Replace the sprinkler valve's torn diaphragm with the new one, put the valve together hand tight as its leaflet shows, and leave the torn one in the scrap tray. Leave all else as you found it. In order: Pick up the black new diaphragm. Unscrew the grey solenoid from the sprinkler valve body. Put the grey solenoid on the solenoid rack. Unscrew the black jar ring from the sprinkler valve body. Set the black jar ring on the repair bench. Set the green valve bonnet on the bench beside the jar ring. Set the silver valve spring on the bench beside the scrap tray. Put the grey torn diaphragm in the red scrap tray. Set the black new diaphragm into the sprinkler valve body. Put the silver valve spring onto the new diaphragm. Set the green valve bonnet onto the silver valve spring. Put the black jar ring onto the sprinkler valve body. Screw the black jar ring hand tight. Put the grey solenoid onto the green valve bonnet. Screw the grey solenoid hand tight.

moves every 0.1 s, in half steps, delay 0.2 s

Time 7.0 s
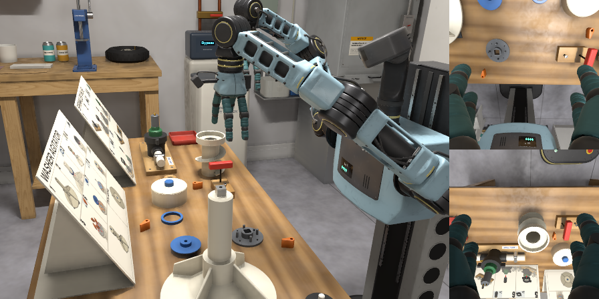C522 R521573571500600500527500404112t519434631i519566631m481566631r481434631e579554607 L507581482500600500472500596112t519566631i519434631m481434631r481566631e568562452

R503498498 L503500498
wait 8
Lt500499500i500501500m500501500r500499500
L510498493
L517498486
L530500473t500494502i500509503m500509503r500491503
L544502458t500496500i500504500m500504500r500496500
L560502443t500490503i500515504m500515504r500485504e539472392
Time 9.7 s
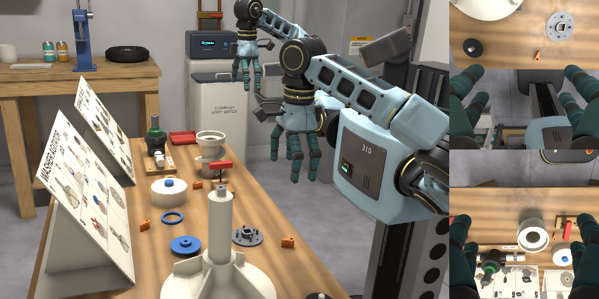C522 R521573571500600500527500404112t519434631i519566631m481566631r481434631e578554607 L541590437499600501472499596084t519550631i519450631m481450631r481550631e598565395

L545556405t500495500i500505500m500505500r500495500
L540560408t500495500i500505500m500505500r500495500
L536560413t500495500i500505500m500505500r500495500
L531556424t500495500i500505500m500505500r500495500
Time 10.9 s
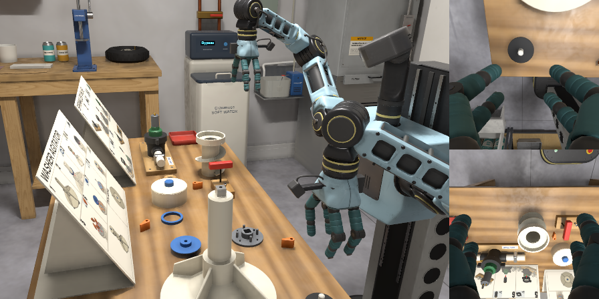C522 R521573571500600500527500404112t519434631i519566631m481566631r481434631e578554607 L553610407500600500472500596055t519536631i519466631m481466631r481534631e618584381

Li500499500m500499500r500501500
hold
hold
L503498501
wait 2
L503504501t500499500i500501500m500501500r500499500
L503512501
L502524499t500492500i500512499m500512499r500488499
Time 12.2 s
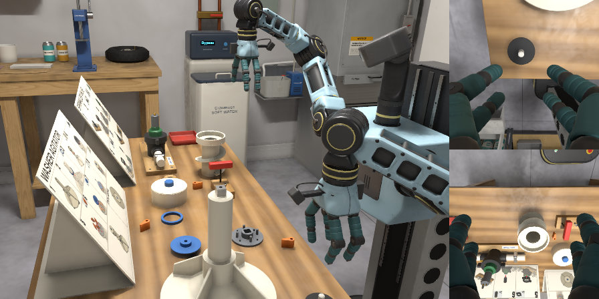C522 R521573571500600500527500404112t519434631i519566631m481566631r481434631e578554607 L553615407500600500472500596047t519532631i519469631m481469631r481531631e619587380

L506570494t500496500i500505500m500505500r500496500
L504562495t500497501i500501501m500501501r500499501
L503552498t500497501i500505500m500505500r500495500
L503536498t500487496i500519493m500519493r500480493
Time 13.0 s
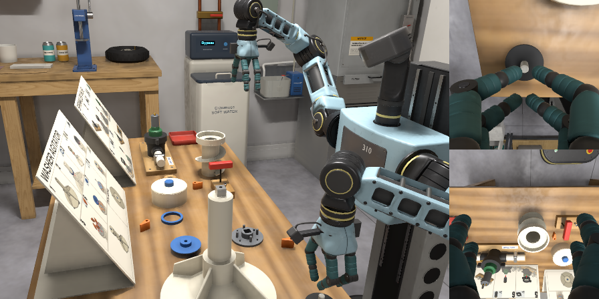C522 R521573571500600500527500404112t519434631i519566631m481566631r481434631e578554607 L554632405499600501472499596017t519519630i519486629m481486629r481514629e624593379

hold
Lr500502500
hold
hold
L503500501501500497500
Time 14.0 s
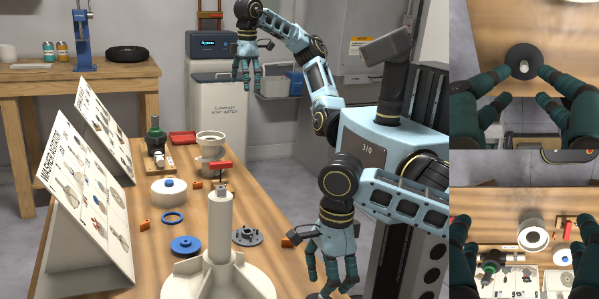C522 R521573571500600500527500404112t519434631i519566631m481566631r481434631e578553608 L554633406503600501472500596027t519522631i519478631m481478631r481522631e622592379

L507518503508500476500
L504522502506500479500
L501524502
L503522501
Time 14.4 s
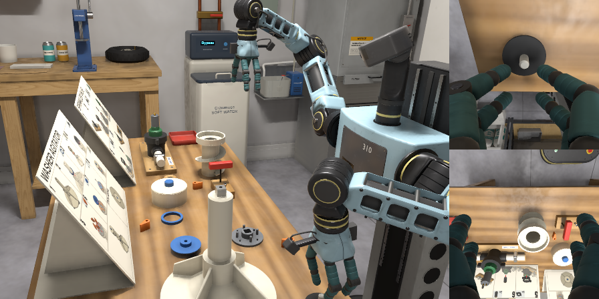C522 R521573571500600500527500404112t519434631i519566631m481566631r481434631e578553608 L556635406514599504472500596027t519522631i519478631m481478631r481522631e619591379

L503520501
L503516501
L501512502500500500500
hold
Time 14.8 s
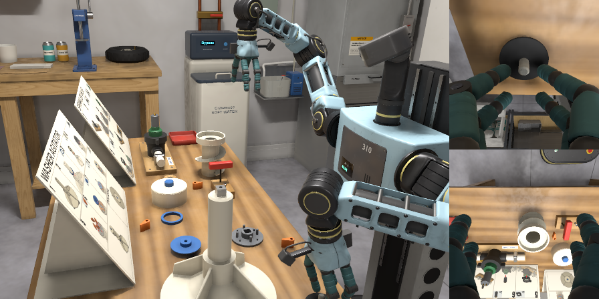C522 R521573571500600500527500404112t519434631i519566631m481566631r481434631e578553608 L556639406519598506472500596027t519522631i519478631m481478631r481522631e617592379

hold
hold
L500498500t500495500i500505500m500505500r500495500
L501496502
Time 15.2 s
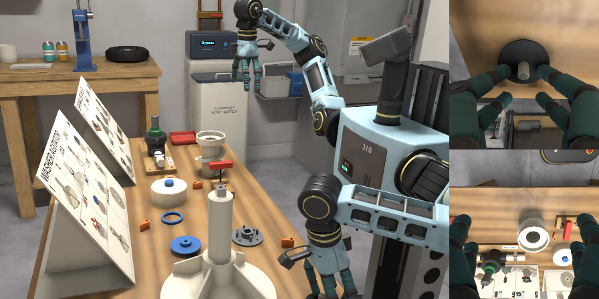C522 R521573571500600500527500404112t519434631i519566631m481566631r481434631e578553608 L556640406520598506472500596027t519522631i519478631m481478631r481522631e617592379

Lt500494500r500495500
Lt500494500i500504500m500504500r500495500
Lt500495500i500504500m500504500r500495500
Lt500494500i500504500m500504500r500495500
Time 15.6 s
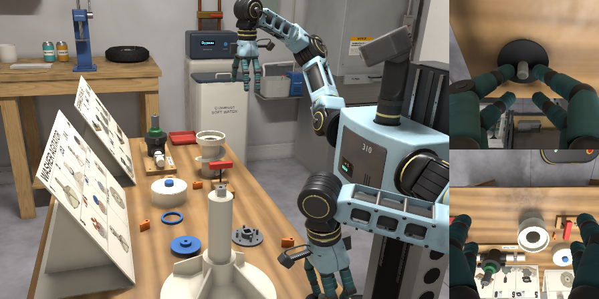C522 R521573571500600500527500404112t519434631i519566631m481566631r481434631e578553608 L556640407520598506472500596016t519515631i519483631m481483631r481517631e617592379

Lt500494500i500504500m500504500r500495500
Lt500497500i500505500m500504500r500495500
Lt500500499i500499500m500504500r500495500
Lm500504500r500495500
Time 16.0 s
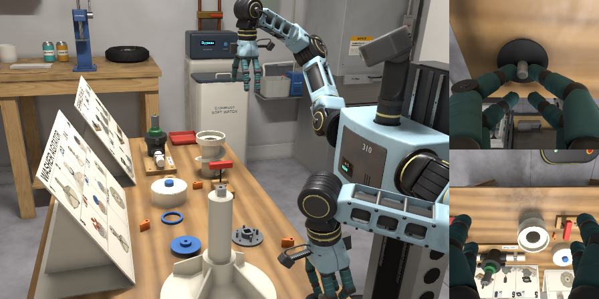C522 R521573571500600500527500404112t519434631i519566631m481566631r481434631e578553608 L556640407520598506472500596009t519510632i519485632m481487631r481511631e617592379

L500498500i500500499m500504500r500495500
L500496500m500504500r500496500
L500490500m500500501r500499500
L503486501t500494498i500509497m500508497r500492496
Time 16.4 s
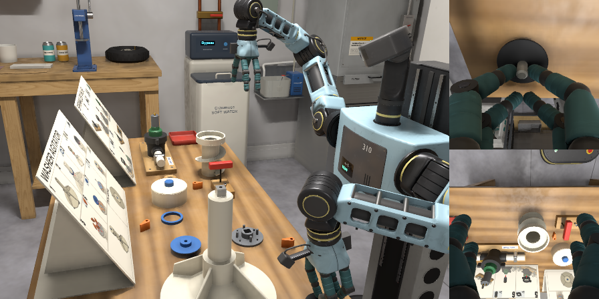C522 R521573571500600500527500404112t519434631i519566631m481566631r481434631e578553608 L556640407520598506472500596010t519511631i519484631m481491631r481506631e617592379

L503480501t500489495i500517493m500516492r500484491
L502474499t500486493i500523489m500521487r500479487
L500468500
L500466500t500487494m500520489r500480488
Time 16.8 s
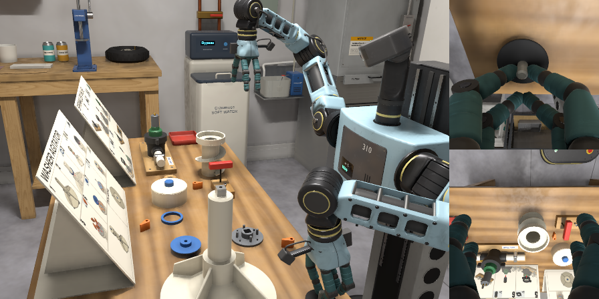C522 R521573571500600500527500404112t519434631i519566631m481566631r481434631e578553608 L556637406520598506472500596006t519509630i519486630m481493630r481504630e617591379

L501468502
L503472501
L503478501
L503486501
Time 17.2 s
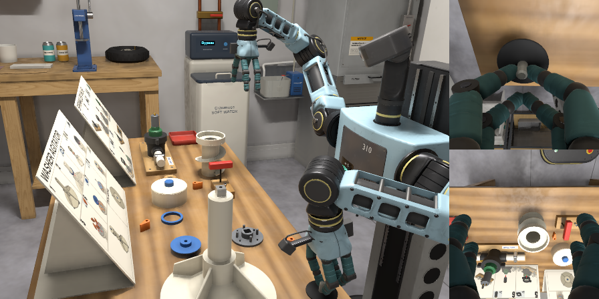C522 R521573571500600500527500404112t519434631i519566631m481566631r481434631e578553608 L556632406520598506472500596006t519509630i519487630m481493630r481504630e617590380

L503492501
hold
hold
hold
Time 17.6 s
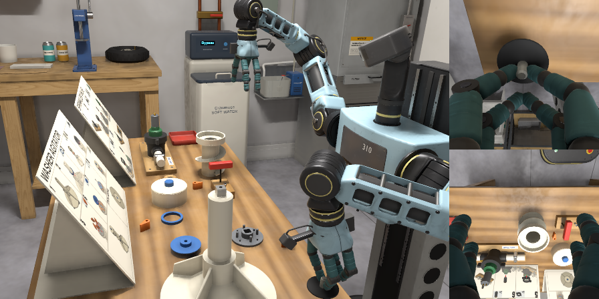C522 R521573571500600500527500404112t519434631i519566631m481566631r481434631e578553608 L556630406520598506472500596006t519509630i519487630m481493630r481504630e616589380

R503498501 L500498500e499492503
R503492501e501496497 L500492500e499486503
R503482501e499484498 L501480502e499476503
R503466501e500466500 L503464501e500464500
R503452501e499452498 L503450501e500452500
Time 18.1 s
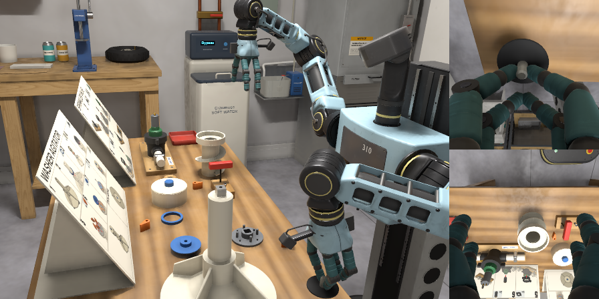C522 R521572571500600500527500404112t519434631i519566631m481566631r481434631e578553607 L556628406520598506472500596006t519509630i519487630m481493630r481504630e616587380

R501438502e499444496 L503438501e498446501
R501436502e498442494 L503438501e498444501
R501438502e498442494 L503438501e498444501
R503446501e499446498 L500446500e498446501
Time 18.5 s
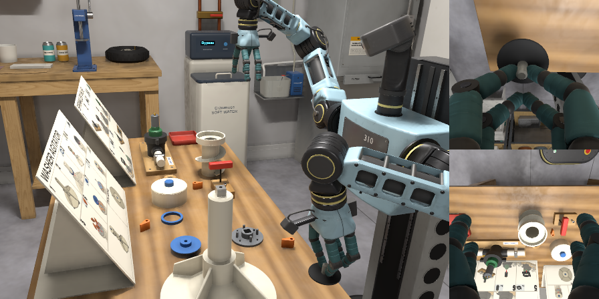C522 R521564571500600500527500404112t519434631i519566631m481566631r481434631e578547607 L556620406520598506472500596006t519509630i519487630m481493630r481504630e617581380

R503448501e500448500 L500446500e497448499
R503448501e498448501 L501448502e497448499
R503446501e500446500 L503446501e500446500
R503446501e500446500 L503446501e500446500
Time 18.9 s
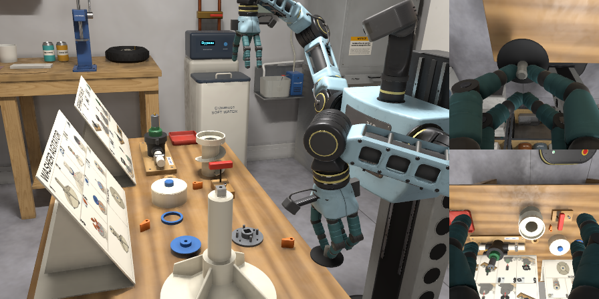C522 R521553571500600500527500404112t519434631i519566631m481566631r481434631e578535607 L556610406520598506472500596006t519509630i519487630m481493630r481504630e616570380

R503444501e499446498 L503444501e498446501
R501448502e499448498 L503446501e498448501
R501448502e499448498 L501448502e498448501
R501450502e500448500 L501450502e498448501
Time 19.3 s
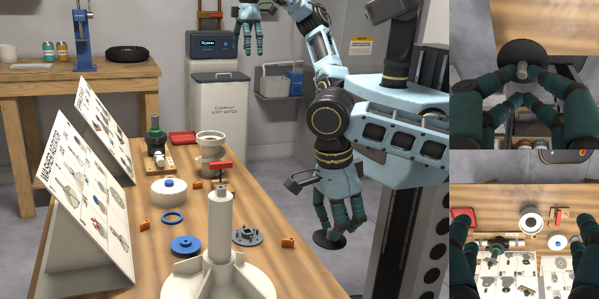C522 R521544571500600500527500404112t519434631i519566631m481566631r481434631e578526606 L556601406520598506472500596006t519509630i519487630m481493630r481504630e616561380

R503448501e498448501 L501448502e497448499
R503452501e499450503 L503452501e500448500
R503462501e499456506 L503462501e500454500
hold
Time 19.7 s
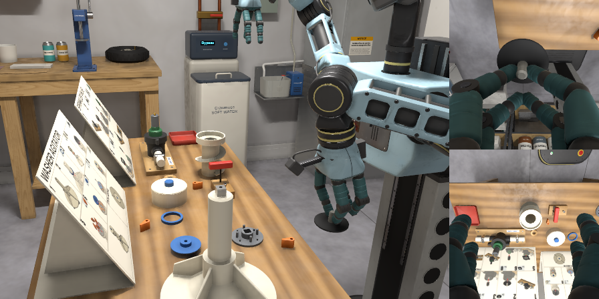C522 R521536571500600500527500404112t519434631i519566631m481566631r481434631e578517607 L556592406520598506472500596006t519509630i519487630m481493630r481504630e616552380

hold
hold
hold
B500499500
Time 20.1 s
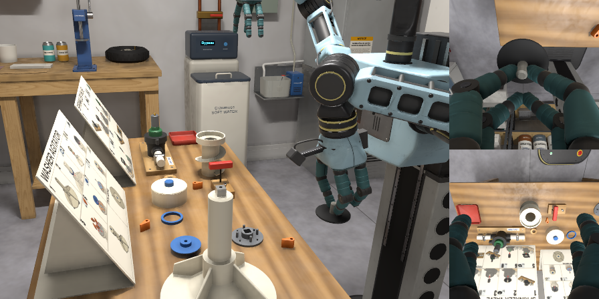C522 R521533571500600500527500404112t519434631i519566631m481566631r481434631e578514607 L556590406520598506472500596006t519509630i519487630m481493630r481504630e617549380

B502493500
B505483500
B508473500
B511463500
L497496507 B514455499
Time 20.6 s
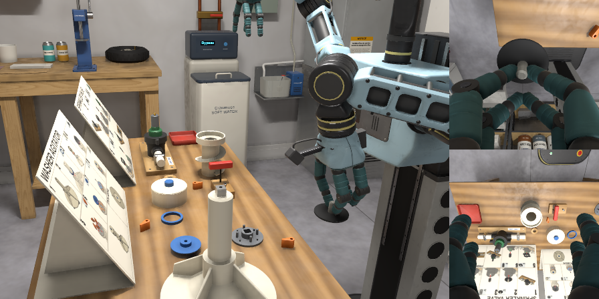C522 R519532574500600500527501404112t519434631i519566631m481566631r481434631e575514613 L554590409519598506472500596006t519509630i519487630m481493630r481504630e613548386

B516447499
B518442500
B519437500
B520434500
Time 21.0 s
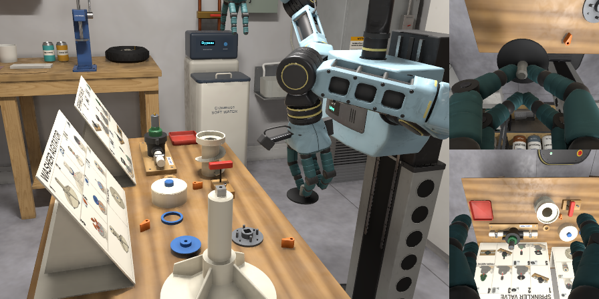C522 R508533592500600500527500404112t519434631i519566631m481566631r481434631e563514631 L542590427520598506472500596006t519509630i519487630m481493630r481504630e601548404

B520432499
B520432499
B520434499
B519438500
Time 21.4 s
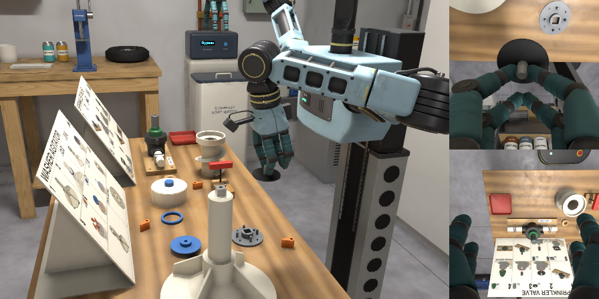C522 R492533617500600500527500404112t519434631i519566631m481566631r481434631e548514656 L526590452520598506472500596006t519509630i519487630m481493630r481504630e585549429

B517442500
B515448500
B513456500
B511465500
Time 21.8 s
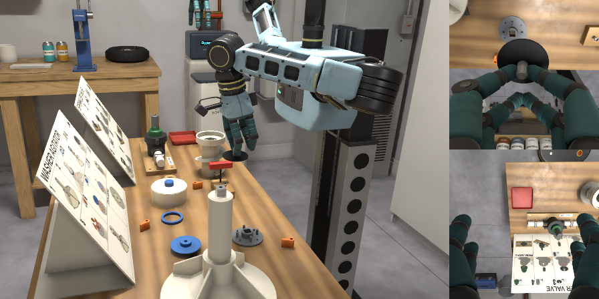C522 R479533638500600500527500404112t519434631i519566631m481566631r481434631e537514673 L513590472520598505472500596006t519509630i519487630m481493630r481504630e574549446

B508474500
B505483500
hold
hold
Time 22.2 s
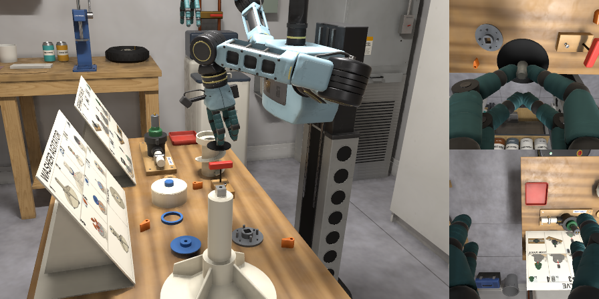C522 R470533652500600500527500404112t519434631i519566631m481566631r481434631e528514688 L504589487520598505472500596006t519509630i519487630m481493630r481504630e565549461

hold
hold
hold
hold
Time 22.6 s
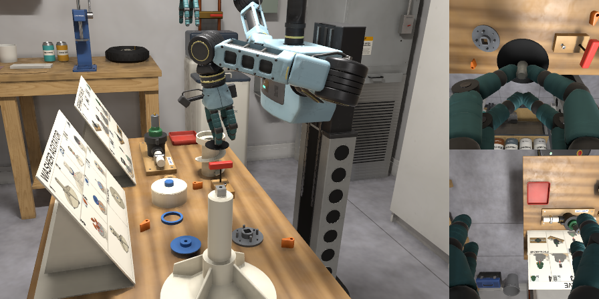C522 R470533652500600500527500404112t519434631i519566631m481566631r481434631e527514688 L504590487520598506472500596006t519509630i519487630m481493630r481504630e565549461

hold
hold
hold
R501500502
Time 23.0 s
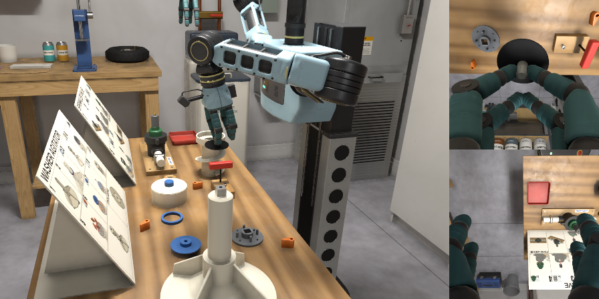C522 R470533653500600500527500404112t519434631i519566631m481566631r481434631e527514688 L504590488520598506472500596006t519509630i519487630m481493630r481504630e565549461

R501500509498502501500
R500500522495504503500
R503502537491508508500
R502504549486510512500
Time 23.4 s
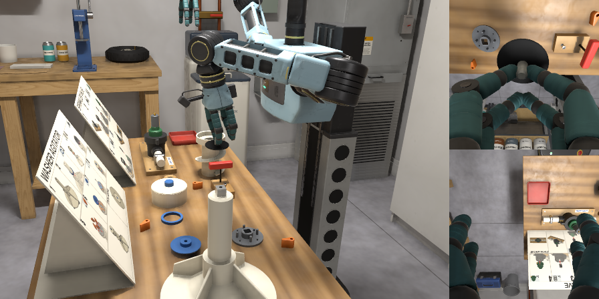C522 R470533653500600499526500404112t519434631i519566631m481566631r481434631e528515689 L504590487520598506472500596006t519509630i519487630m481493630r481504630e565549461

R499510560481512515500e523548545
R495516568478512514500
R492526570475510517500
R486534565473508518500e509588554
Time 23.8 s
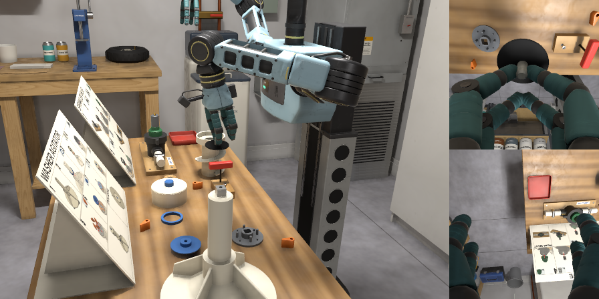C522 R469534661492599491521492402112t519434631i519566631m481566631r481434631e531523697 L504590487520598506472500596006t519509630i519487630m481493630r481504630e565549461

R477542552473504521500
R466546532471500522500
R456548506472492523500e461610531
R443542473475486524500e436608516
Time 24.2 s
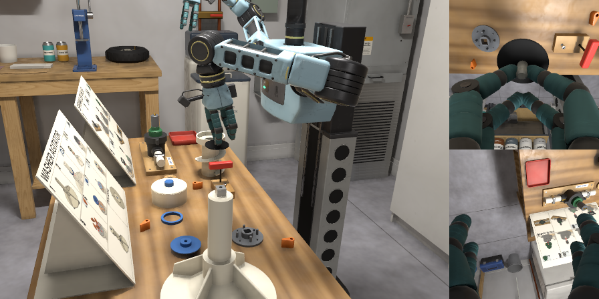C522 R466540672481595475518479404112t519434631i519566631m481566631r481434631e532539706 L504590488520598506472500596006t519509630i519487630m481493630r481504630e565549461

R436532437477478523500e412596498 Lt500488495i500523489
R431520392476470521500e393580477
R430516347474464512500e372560456 Le501494502
R435522305477464494500e362532433 Le503494501
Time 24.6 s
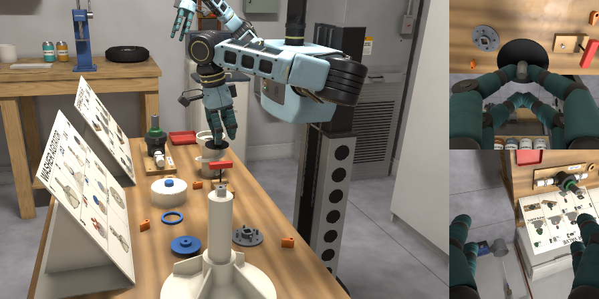C522 R456547666472586459530467411112t519434631i519566631m481566631r481434631e519556707 L504590488520598506472500596006t519509630i519487630m481493630r481504630e565549461

R448534278483468475500e359504411
R463550268498478461500e370478399
R483566280512490456500e391464395
R501576303524500457500e408452391
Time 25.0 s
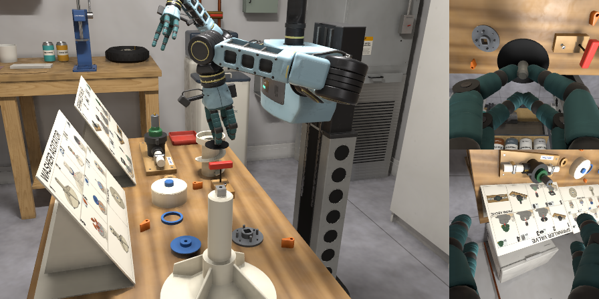C522 R445552635486582444545455423112t519434631i519566631m481566631r481434631e495560694 L504590488520598505472500596006t519509630i519487630m481493630r481504630e565548461

R512578326533508466500e428444392 Le497502499
R516580355541512475500e446438394
R516578384545518484500e461434398
R512570413546522493500e476434406
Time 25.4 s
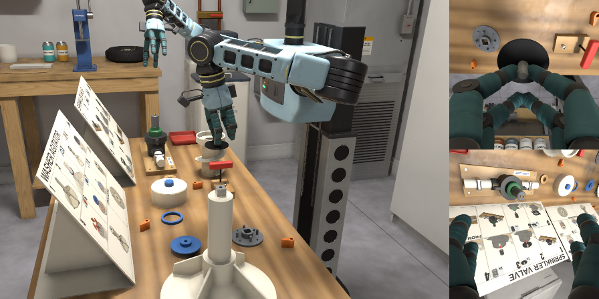C522 R444564601507590456534457417112t519434631i519566631m481566631r481434631e481551676 L504590487520598505472500596006t519509630i519487630m481493630r481504630e565548461

R505562439544524502500e488436417
R499554460540524507500e496442426
R493542476536524510500e501450437
R491532487529520512500e506458448
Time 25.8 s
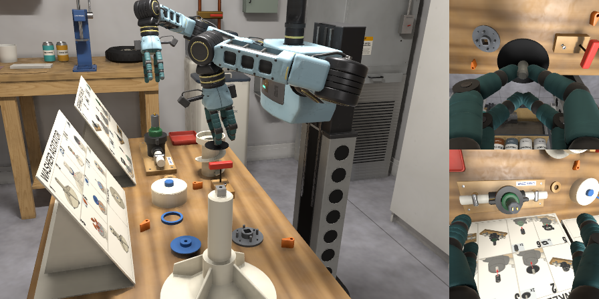C522 R445575587509597478524477406112t519434631i519566631m481566631r481434631e477542664 L504590487520598506472500596006t519509630i519487630m481493630r481504630e565548461

R491522497522516512500
R493514500516512509500e506478472
hold
hold
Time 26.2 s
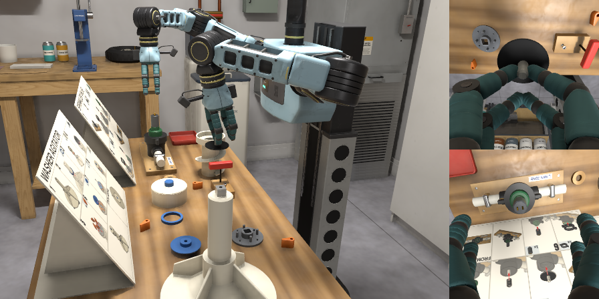C522 R444582584502600497513496401112t519434631i519566631m481566631r481434631e478535654 L504590487520598506472500596006t519509630i519487630m481493630r481504630e565548461

hold
hold
hold
hold
R502498503
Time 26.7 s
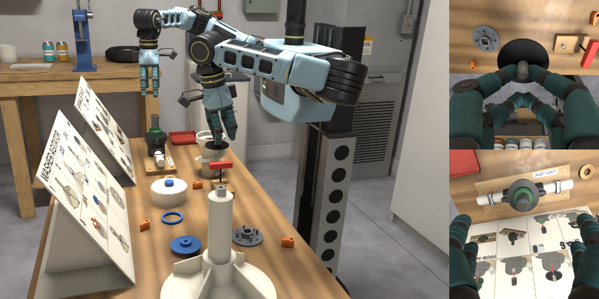C522 R443583584500600500510500400112t519434631i519566631m481566631r481434631e478533652 L504590487520598506472500596006t519509630i519487630m481493630r481504630e565548461

R503498505
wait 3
R499502503t500502500i500498500m500498500r500502500
R498506501500498500500t500506502i500491503m500491503r500509503
R496516501500494500500t500504500i500496500m500496500r500504500
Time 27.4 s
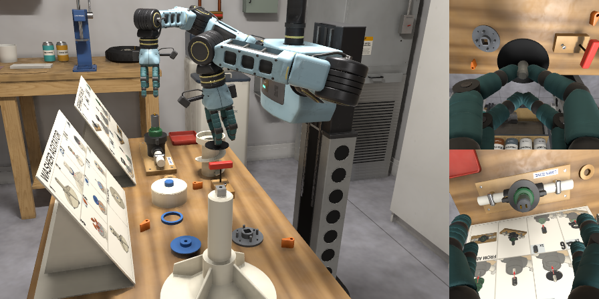C522 R443583584500600500510500401112t519434631i519566631m481566631r481434631e478533653 L504590487520598506472500596006t519509630i519487630m481493630r481504630e565548461

R496526501500490500500t500510499i500491499m500491499r500509499
R493536500500488500500t500509499i500492499m500492499r500508499
R493544500498486501500t500510499i500491499m500491499r500509499
R493548500498484501500t500512500i500490500m500490500r500510500
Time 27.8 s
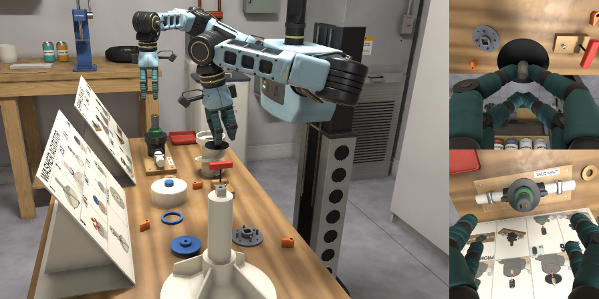C522 R442586584500600500514500401098t519443631i519558632m481558632r481442632e478534652 L504590487520598506472500596006t519509630i519487630m481493630r481504630e565548461

R494552502498482501500t500512500i500490500m500489500r500511500
R496554501500484500500t500512500i500489500m500489500r500511500
R497554502501488502500t500512500i500489500m500489500r500511500
R498554501t500511500i500489500m500489500r500511500
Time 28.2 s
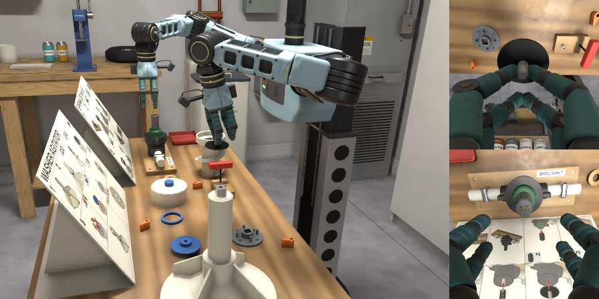C522 R441595584500600500524500403069t519459631i519545632m481544632r481456632e476538652 L504590487520598506472500596006t519509630i519487630m481493630r481504630e565548461

R499550503t500505500i500489500m500489500r500511500
R499544503t500504500i500496500m500496500r500504500
R501536502i500495500m500495500r500505500
R501526502t500506499i500492498m500492498r500508498 Lt500487494i500521490
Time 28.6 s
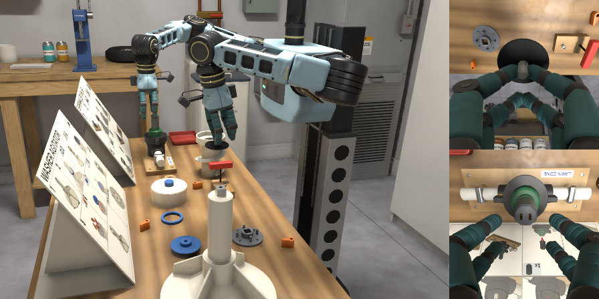C522 R440604584500600501527501404049t519468631i519533632m481533632r481467632e475542652 L504590487520598506472500596006t519509630i519487630m481493630r481504630e565548461

R503518501t500501500i500497500m500497500r500503500
Rt500499500i500499500
Rm500502500r500498500
Rm500501500
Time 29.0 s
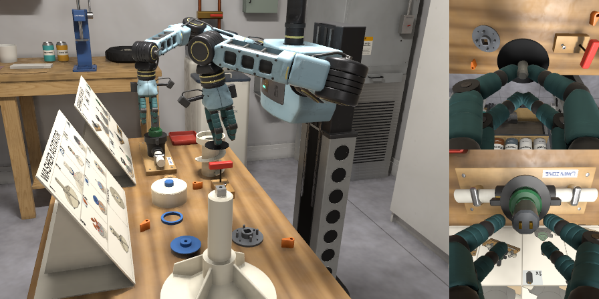C522 R440608584499600500527501404042t519471631i519529631m481529631r481471631e474543652 L504590487520598506472500596006t519509630i519487630m481493630r481504630e565548461

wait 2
R504498502499500498500
Rt500505500i500495500m500495500r500505500
R504500502
Rt500505500i500495500m500495500
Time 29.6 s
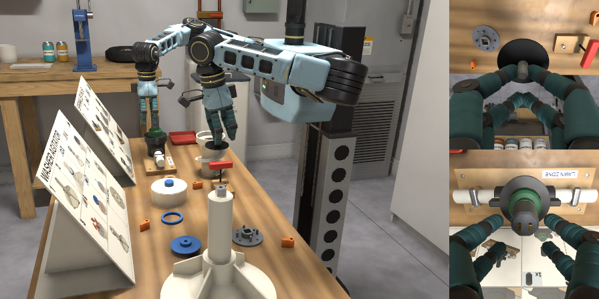C522 R440608583500600500527500404042t519471631i519529631m481529631r481470631e474544652 L504590487520598506472500596006t519509630i519487630m481493630r481504630e565548461

Rt500505500i500495500m500495500r500505500
R502498503498500501500t500505500i500494500m500495500r500505500
Rt500505500i500494500m500495500
Rt500505500i500494500m500495500r500505500
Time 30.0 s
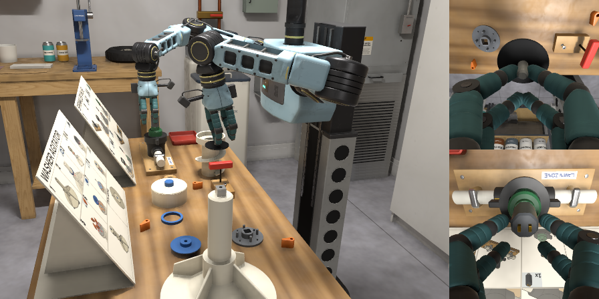C522 R441608583500600500527500404028t519478631i519523631m481523631r481477631e474544652 L504590487520598506472500596006t519509630i519487630m481493630r481504630e565548461

Rt500505500i500500499m500495500r500505500
R501500502t500499500i500500499m500495500
Rm500495500r500504500
Rm500495500r500504500
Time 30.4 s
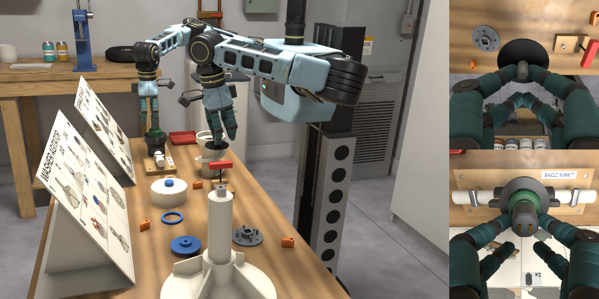C522 R440608584500600499527500404026t519481632i519522631m481517631r481482631e474544653 L504590487520598506472500596006t519509630i519487630m481493630r481504630e565548461

Rm500495500r500504500
Rm500495500r500504500
Rm500495500r500504500
Rm500495500r500504500
